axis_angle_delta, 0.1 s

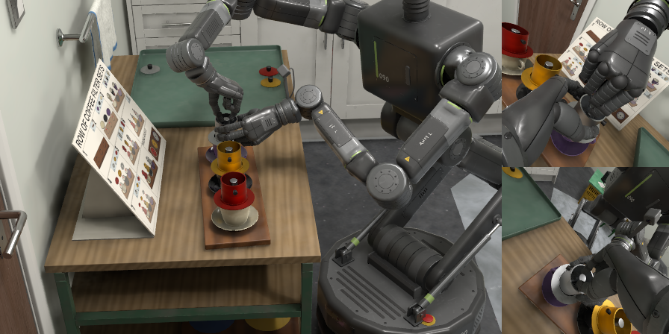R 500 -199 149, 3 -1 -100, -97 23 -3, 4, tips 15 34 124, 15 61 125, 7 45 62, -11 43 56, -22 42 51. L 501 -194 123, 40 -82 -41, -90 -44 0, 54, tips 15 -10 125, 24 -79 126, 6 -79 126, -10 -41 65, -21 -40 58. Base. Camera 1378 1207 1099, -47 -69 -56, -82 57 -2

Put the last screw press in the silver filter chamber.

right position: -0.1 0.0 0.0; rotation: 0.04 0.04 -1.00 30.5; gripper: 0.0; thumb: 0.2 1.7 -0.6; index: 0.3 -1.6 -0.6; middle: 0.0 0.0 0.0; ring: 0.0 0.0 0.0; little: 0.0 0.0 0.0
left position: 0.0 0.0 0.0; gripper: 3.7; thumb: 0.2 -3.0 -0.5; index: -0.1 1.3 -0.2; middle: 0.0 1.3 -0.4; ring: 0.0 0.0 -0.3; little: 0.0 0.0 -0.2
base: 0.0 0.0 0.0
